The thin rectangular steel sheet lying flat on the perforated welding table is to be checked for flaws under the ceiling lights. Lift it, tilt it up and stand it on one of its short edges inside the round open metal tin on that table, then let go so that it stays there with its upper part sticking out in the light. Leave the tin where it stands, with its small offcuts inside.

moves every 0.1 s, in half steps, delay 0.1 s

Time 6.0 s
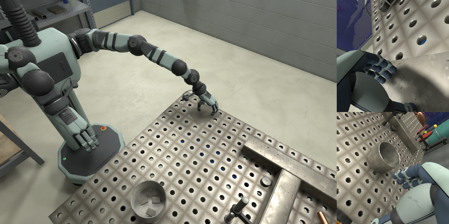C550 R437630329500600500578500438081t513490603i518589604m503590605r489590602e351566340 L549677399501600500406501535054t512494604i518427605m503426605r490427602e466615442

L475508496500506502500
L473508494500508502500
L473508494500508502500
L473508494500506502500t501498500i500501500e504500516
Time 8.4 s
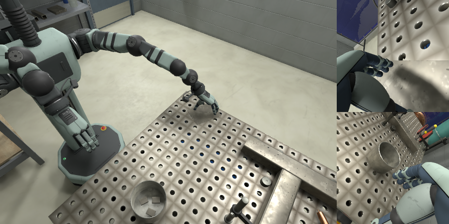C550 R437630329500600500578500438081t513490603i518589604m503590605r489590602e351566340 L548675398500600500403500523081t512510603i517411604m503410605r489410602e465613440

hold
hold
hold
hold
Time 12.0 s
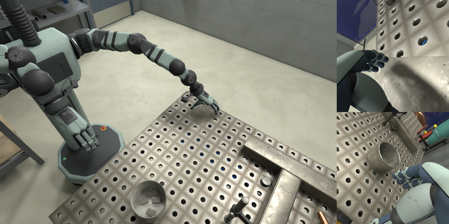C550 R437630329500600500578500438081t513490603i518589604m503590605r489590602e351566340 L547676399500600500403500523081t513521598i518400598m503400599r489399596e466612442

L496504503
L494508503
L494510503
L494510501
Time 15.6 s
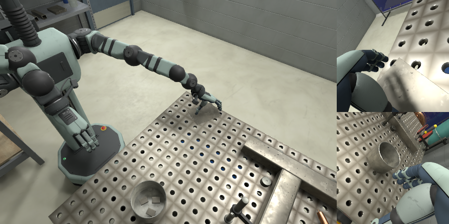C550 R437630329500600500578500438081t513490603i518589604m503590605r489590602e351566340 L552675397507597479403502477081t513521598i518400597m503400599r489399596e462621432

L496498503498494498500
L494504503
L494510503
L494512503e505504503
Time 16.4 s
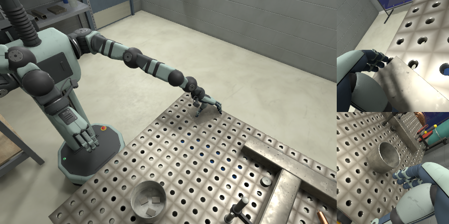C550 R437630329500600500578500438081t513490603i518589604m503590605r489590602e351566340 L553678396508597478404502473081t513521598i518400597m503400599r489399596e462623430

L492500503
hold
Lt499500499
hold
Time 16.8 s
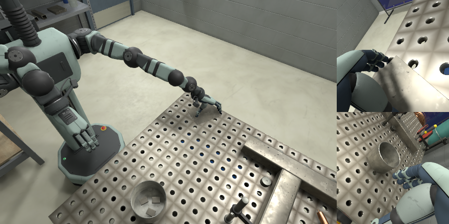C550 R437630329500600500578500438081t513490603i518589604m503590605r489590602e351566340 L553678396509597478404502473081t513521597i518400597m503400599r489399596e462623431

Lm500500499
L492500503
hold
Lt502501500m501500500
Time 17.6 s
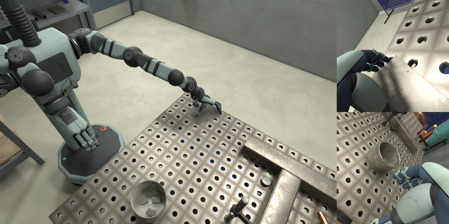C550 R437630329500600500578500438081t513490603i518589604m503590605r489590602e351566340 L552679396509597478404502473081t514522597i518400597m504399598r489399596e462622431

L486502500
L482502499
L481502497t498499500
L483502497m500503501
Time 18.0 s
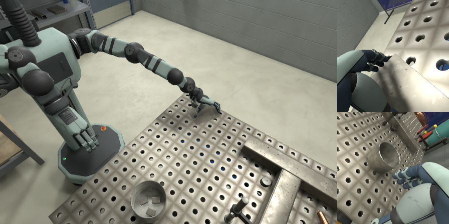C550 R437629329500600500578500438081t513490603i518589604m503590605r489590602e351566340 L551679396509597478404503473081t514522597i518400597m504398598r489399595e463619434

L483502495t498499501
L483502495t500500501
L483502493
L485502492t500499500m499503501r500501500
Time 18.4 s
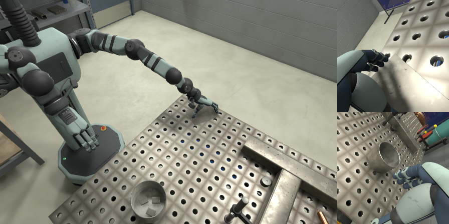C550 R437630329500600500578500438081t513490603i518589604m503590605r489590602e351566340 L548679395509597478404503473081t513522597i518400597m504399598r489398595e464616436

L487502494t499499500
hold
Lr500501501
Lr500501501
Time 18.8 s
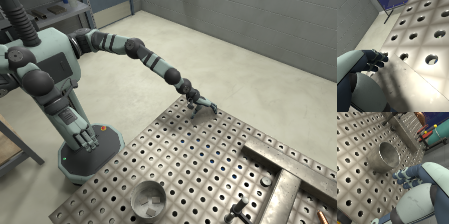C550 R437630329500600500578500438081t513490603i518589604m503590605r489590602e351566340 L547679394509597478404503473081t512521597i518400597m503399598r489399595e464615436

hold
hold
L490504498m500503501
L485504496m500503501r500502501
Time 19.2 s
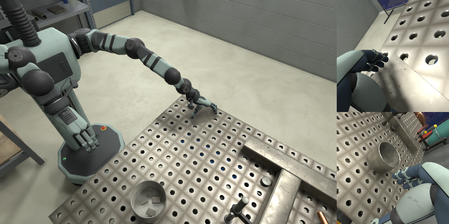C550 R437630329500600500578500438081t513490603i518589604m503590605r489590602e351566340 L547679394509597478404503473081t512521597i518400597m503399598r489399595e464615436

L483502495500502502500m500503502
L483502493
L480502491498502500500t501500500
L476502490
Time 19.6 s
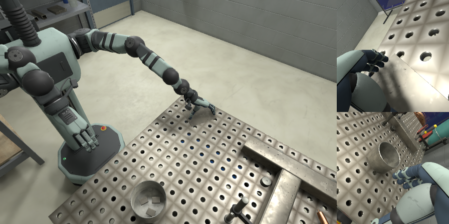C550 R437629329500600500578500438081t513490603i518589604m503590605r489590602e351566340 L544679392509597478404503474081t512521597i518400597m503399599r490399596e464613437

L476504488500504502500r500501500
L476504488500504502500
L474504488m500504501
L474504488498504502500
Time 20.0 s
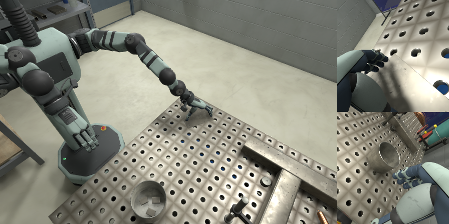C550 R437629329500600500578500438081t513490603i518589604m503590605r489590602e351566340 L540679389508597477403503476081t513521597i518400597m503399599r490399596e465611439

L474502490
L474502490500504502500
L474502490500504502500t499501500m500504501
L474502488500504500500
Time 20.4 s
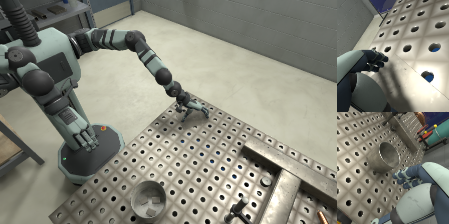C550 R437630329500600500578500438081t513490603i518589604m503590605r489590602e351566340 L535679387508597477402503479081t513521597i518400597m503399599r490400596e465609441

L474502488500506500500
L474502488498506502500r500499500
L476502488498506502500
L476502490500506502500t500499500
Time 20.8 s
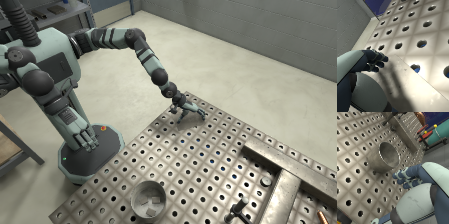C550 R437630329500600500578500438081t513490603i518589604m503590605r489590602e351566340 L530679385507597477402503482081t512522597i518400597m503400599r490400596e465607442

L474502488500506502500
L474502488500506500500
L474502490500506500500
L476502491
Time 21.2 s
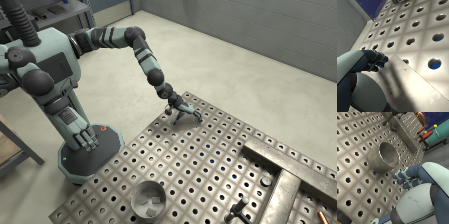C550 R437630329500600500578500438081t513490603i518589604m503590605r489590602e351566340 L525679382506597477401503487081t513522597i518400597m503400598r490399595e464605442

L481502493500504502500
L485502496m500503502
L490502500498502500500
L494502501498502500500
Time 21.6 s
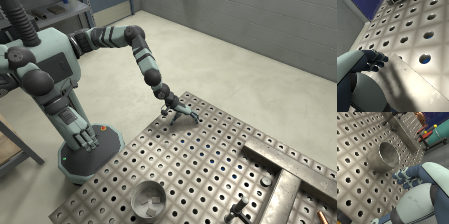C550 R437630329500600500578500438081t513490603i518589604m503590605r489590602e351566340 L522679381505597477401503489081t513522597i518400597m503399599r490399595e464604443

Lr499501501
Lr500501500
L496502499
L493502497500502502500
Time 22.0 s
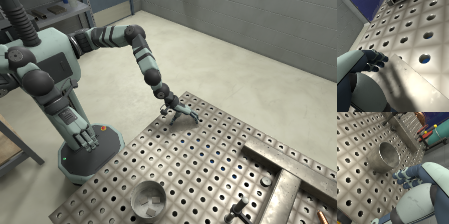C550 R437630329500600500578500438081t513490603i518589604m503590605r489590602e351566340 L522679381505597476401503490081t513521597i518400597m503399599r489399596e464604444

L490502498500504502500m500503501
L483504495500508502500
L481504493500510502500
L478504491500512502500m500504501
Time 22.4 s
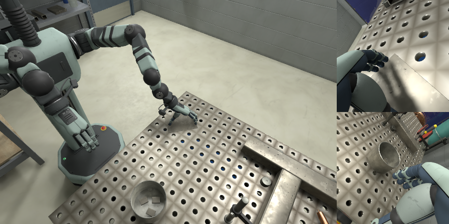C550 R437629329500600500578500438081t513490603i518589604m503590605r489590602e351566340 L520679380504597476400503494081t513521597i518400597m503399599r490399595e464603444

L476504490500514502500
L474504490500514502500r500499500
L474504492498514502500
L475504494498514500500
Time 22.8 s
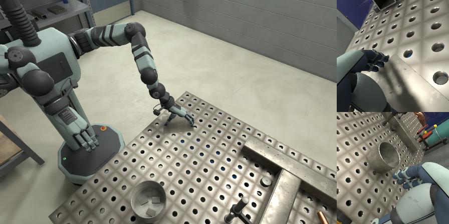C550 R437630329500600500578500438081t513490603i518589604m503590605r489590602e351566340 L515679378502597476400503503081t513521597i518400597m503399598r490399595e465602446

L473504494500514500500
L473504494500514502500m500505501
L473504494500514502500r499501501
L473504494500514502500
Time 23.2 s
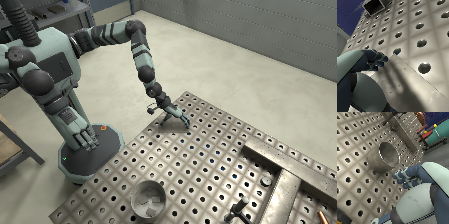C550 R437630329500600500578500438081t513490603i518589604m503590605r489590602e351566340 L510679376499597476401503514081t513522597i518400597m503399598r490398595e465601448

L473504496500514502500t500500501
L473504498500514502500
L475504498500514502500m500504502
L475504498500514502500
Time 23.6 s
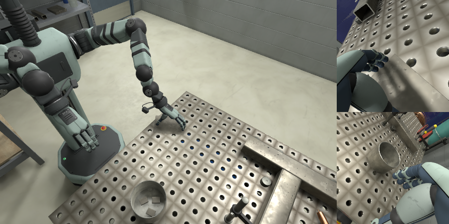C550 R437630329500600500578500438081t513490603i518589604m503590605r489590602e351566340 L505679375497597476403502524081t513522597i518400597m503400598r489398596e465600451

L475504498500514500500t498499500r500501500
L478504499500512500500
L480504501500510502500t498499500r500501500
L484504500500508502500t499499500
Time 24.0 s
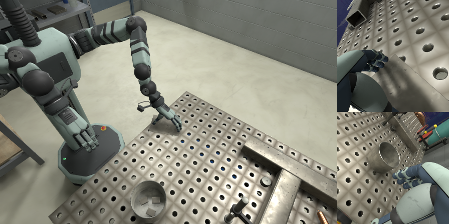C550 R437630329500600500578500438081t513490603i518589604m503590605r489590602e351566340 L501679375495597476406503533081t512522597i518400597m503400599r489399596e465599453

L486504500502506502500t500499500
hold
Lt501499500
hold
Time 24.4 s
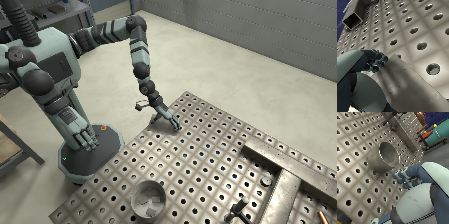C550 R437630329500600500578500438081t513490603i518589604m503590605r489590602e351566340 L499679375494597477407503536081t512521597i518400597m503399599r489399596e465599454

L496504501500502502500
hold
hold
L494504501
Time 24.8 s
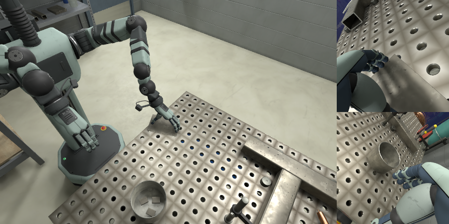C550 R437630329500600500578500438081t513490603i518589604m503590605r489590602e351566340 L499679375494597477407503536081t513521597i518400597m503399599r489399596e465599454

L490504502t500501500
L488502502501500504500
L488502502
L486502504503500506500
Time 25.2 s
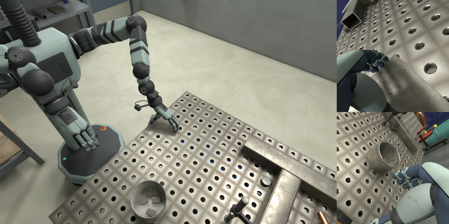C550 R437630329500600500578500438081t513490603i518589604m503590605r489590602e351566340 L498678375493597477407502536081t513522597i518400597m503399599r489399595e465598454

L483500505
L481500505503500506500
L481500505m500503501
L481500505
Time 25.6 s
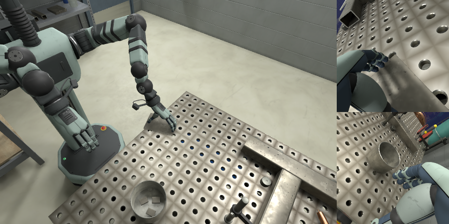C550 R437630329500600500578500438081t513490603i518589604m503590605r489590602e351566340 L494678376490597478407499536081t513522597i518400597m504400599r489399595e465597455

L483500505501500504500e502506502
L484500502
L484502502
L486502502
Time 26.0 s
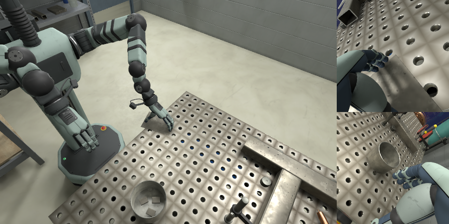C550 R437630329500600500578500438081t513490603i518589604m503590605r489590602e351566340 L491678376489597478407498536081t513522597i518400597m504400599r489399595e465597455

L488502502m499502501
L492502501r500500501
hold
hold
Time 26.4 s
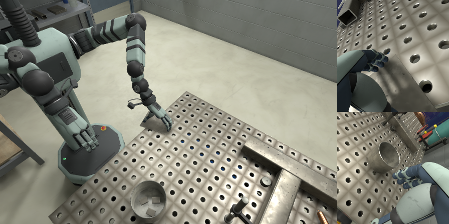C550 R437629329500600500578500438081t513490603i518589604m503590605r489590602e351566341 L489678376489597478407498536081t513522597i518400597m504399599r489398596e465597455

R498500502500498498500t500502501i500498501m500498500r500498500 L498498502
R499502504499496496500t500505501i500495501m500495500r500495500 L498492502
R501502508497494492500t500508501i500492501m500492500r500492500 L498486502m499503501
R504502512495492491500t500510500i500490500m500490500r500490500 L498482500r500500499
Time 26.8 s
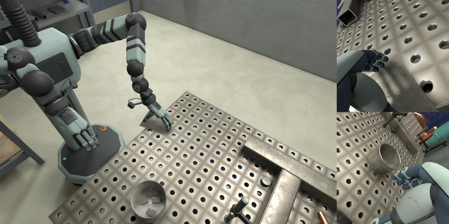C550 R437630329501600500579499439081t513492604i518587605m503588605r490588602e350567340 L490677376489597478407497536081t513522597i518400597m503400599r489399596e465596456

R506502515494490487500t500511500i500490500m500489500r500489500 L500474502m500499500
R509504519493486483500t500511500i500490500m500488500r500489500 L505466505m501498499
R512508522491484481500t500511500i500489500m500488500r500489500 L507458509
R514510528491482479500t500504500i500498500m500499500r500494500 L510448513
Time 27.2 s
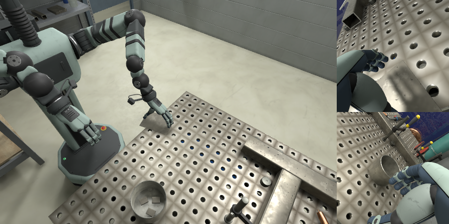C550 R440631332511599496583488446058t513504604i518574605m503575605r490575602e347567338 L490672377489597478407497536081t513522597i518400597m503401599r489399595e464594457

R517510530490482477500t501515499i500493500m500497500r500495500 L513436520502500500500
R515512530490482475500t500501500i500499500m500498500r500499500 L515430530
R514514528490482475500t500502500i500496500m500495500r500497500 L520432537502502498500
R514518528490484475500t500504500i500496500m500497500 L525436541504504497500
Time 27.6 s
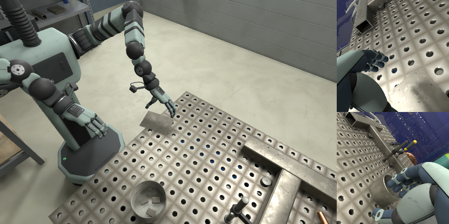C550 R445633339531595490586468461041t513515604i518567605m503569605r490568602e346570335 L494657382489597479407497536081t513522597i518400597m504400599r489399595e461588463

R515520532490484475500t501516497i500491499m500496499 L527442546506504497500e491488536
R515522534492484477500t500501500i500498500m500499500 L526446553506502497500e492490538
R515522534492486475500t499495500i500502500 L525452557507502495500e491490536
R515524534492488475500 L525458557507504495500
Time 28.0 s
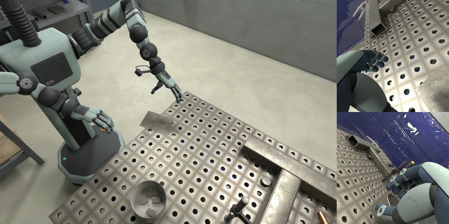C550 R449638346549587489583450474030t513521604i518562605m503565605r490566602e348575330 L500645393491598483408498539081t513522597i518400597m504400599r489399595e459584472

R513526534492488475500i500503500 L525462559508506497500
R513524534492488473500 L526466561508504497500
R513524532492490475500 L526470561507504495500
R513526530492492477500e536568474 L525476559509504495500
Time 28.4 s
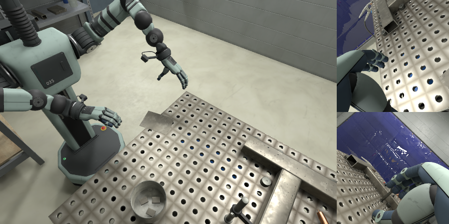C550 R453643353566575488573433485040t512514604i518566605m503566605r490566602e354583325 L507637406494599488409499542081t513522597i518400597m504400599r489399595e457583481

R515524532494494477500e550576482 L521482555507504495500
R514522528497496478500e560574497 L518486552507504495500
R514520526497496478500e573572513 L518490550508504497500
R513522530494496477500e583586524 L517490546508504497500
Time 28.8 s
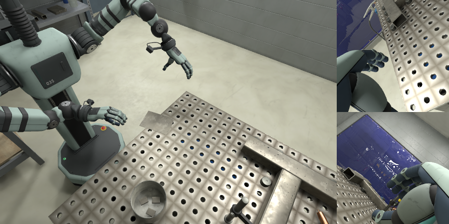C550 R457648359575565488564424490040t512514604i518566605m503566605r490566602e364598322 L511634417497600494410500544081t513522597i518400597m504400599r489399595e455583488

R513524534494496475500e575608527 L517490542506502497500
R510528541496498474500e547646515 L514490536506502497500
R507530545498498474500e509674507 L509492529504502497500e498504510
R503532546496498474500e489674518 L503494522504502497500
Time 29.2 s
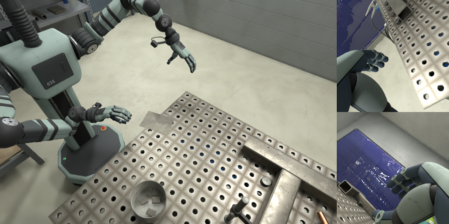C550 R460655368586550488549413494040t512514604i518566605m503566605r490566602e378622326 L516633427499600498412499547081t513522597i518400597m504400599r489399595e453584492

R500534551496500474500e483656537 L502496516
R498542555496500474500e486636553 L502500512502500498500
R502544552496500474500e487610561
R503546548498498476500e485592563
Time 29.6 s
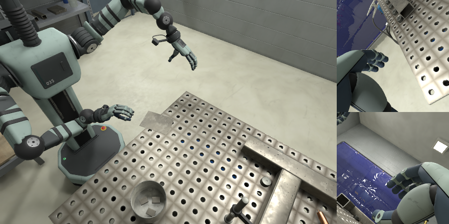C550 R461663378594533487533406496040t512514604i518566605m503566605r490566602e376656333 L517632431500600500412500547081t513522597i518400597m504400599r489399595e453584494

R504550540498498476500e482582566
R505548530496500476500e482570566
R507544521497500480500e485554561
R508538515498498484500e486542553
